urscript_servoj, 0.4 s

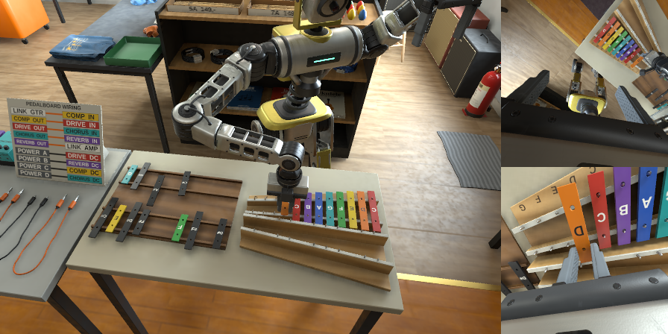R joints 75 57 -87 110 -101 84 -99, 408 -243 84, 0 0 -100, 46 89 0, 21. L joints 147 21 -106 67 -42 115 -130, 385 122 537, 0 0 -100, 0 -100 0, 110. Torso joints 441. Base. Camera 944 -542 852, -67 24 -70, 34 94 0
servoj([1.3067, 0.9951, -1.5222, 1.9250, -1.7662, 1.4620, -1.7215]) # right
rq_move(206) # right
servoj([2.5581, 0.3590, -1.8419, 1.1741, -0.7394, 2.0105, -2.2621]) # left
rq_move(0) # left
set_torso([0.441])
set_base([0.000, 0.000, 0.0000])

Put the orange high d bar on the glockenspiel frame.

servoj([1.2772, 0.9772, -1.5346, 1.9056, -1.7946, 1.4302, -1.7132]) # right
rq_move(254) # right
servoj([2.5578, 0.3598, -1.8420, 1.1751, -0.7393, 2.0101, -2.2620]) # left
set_base([0.000, 0.000, 0.0003])
